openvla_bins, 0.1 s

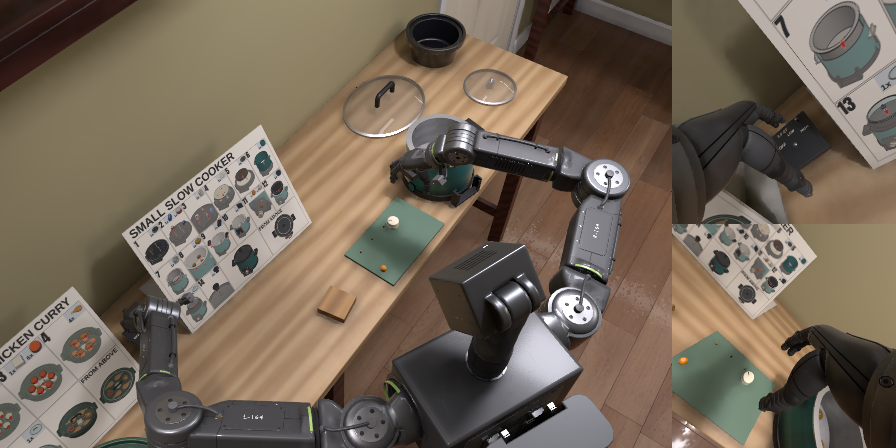R 174 -92 1570, 1 60 80, -85 -41 32, 70, tips 13 -2 104, 20 81 105, 6 81 106, -9 34 55, -19 34 49. L -417 232 1500, 1 60 80, 81 47 -36, 81, tips 13 10 103, 20 -88 105, 6 -90 105, -8 -34 55, -18 -33 50. Base. Camera 1399, 0 -60 -80

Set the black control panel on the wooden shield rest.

128 128 128 128 128 128 223 128 128 128 128 128 128 128 128 128 128 128 128 128 128 128 125 127 134 130 127 126 255 128 128 128 128 128 128 128 128 128 128 128 128 128 128 128 128 128 128
